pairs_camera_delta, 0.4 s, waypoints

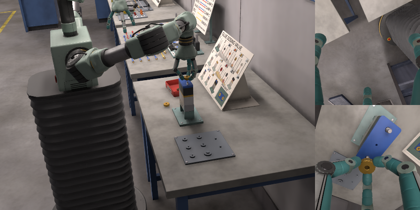R 130 -124 1645, 7 89 45, 97 -16 16, 24, tips 0 -21 146, 17 9 146, -17 9 146. L -193 -427 2057, 7 89 45, 25 42 -87, 142, tips 0 82 147, 71 -41 147, -71 -41 147. Base. Camera 864, -7 -89 -45

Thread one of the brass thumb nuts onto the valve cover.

R: position x=+2 y=+3 z=+2 rotation rx=-0.1 ry=+0.4 rz=+0.4 grip=-15 thumb thumb_x=+0 thumb_y=+14 thumb_z=-6 index index_x=-17 index_y=-11 index_z=-10 middle middle_x=+19 middle_y=-9 middle_z=-10 | L: position x=+0 y=+0 z=+1 | base forward=+0 left=+0 turn_left=+0.0
